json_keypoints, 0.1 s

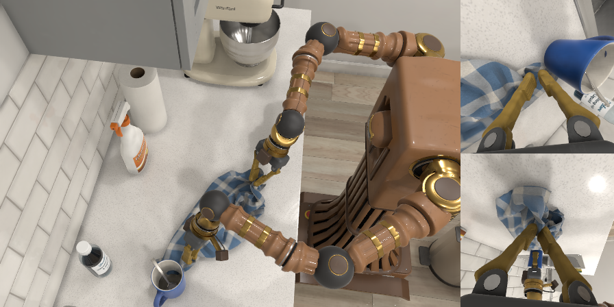R 484 181 79, 32 35 -88, -73 68 0, 3. L 633 418 49, 29 34 -89, 44 78 44, 5. Camera 487 723 1118, 7 -51 -86, -99 -14 0
{"right": {"points": [445.2, 140.0, 185.1, 492.3, 173.5, 79.3, 475.3, 189.3, 79.3]}, "left": {"points": [598.8, 376.3, 156.5, 638.7, 427.6, 54.7, 627.5, 407.7, 43.5]}}

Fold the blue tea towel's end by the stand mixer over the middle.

{"right": {"points": [445.3, 139.8, 185.0, 493.4, 172.4, 79.2, 474.5, 190.1, 79.2]}, "left": {"points": [602.1, 389.7, 144.3, 645.9, 439.3, 43.2, 634.3, 417.1, 31.2]}}
